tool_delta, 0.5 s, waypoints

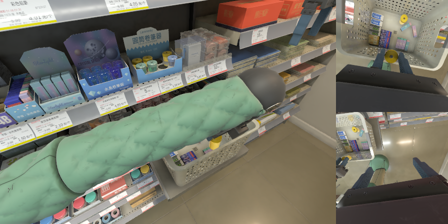R 391 157 469, 0 100 0, 82 0 58, 110. L 127 370 288, -14 95 28, 89 0 46, 37. Camera 1533, -3 69 73, 100 5 0

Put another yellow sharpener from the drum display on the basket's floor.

R500500500500500500500 L588510630500487500499
